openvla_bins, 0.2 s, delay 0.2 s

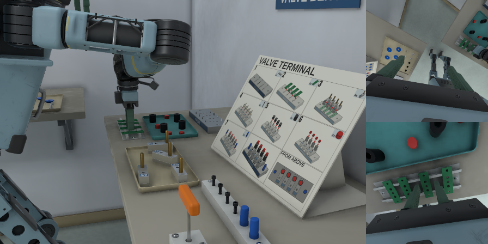R -176 9 1246, 0 96 28, 25 27 -93, 36. L -385 -424 1431, 0 96 28, 50 24 -83, 110. Base. Camera 381, -1 -96 -28

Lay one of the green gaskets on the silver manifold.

128 128 128 128 128 128 83 128 128 128 128 128 128 255 128 128 128
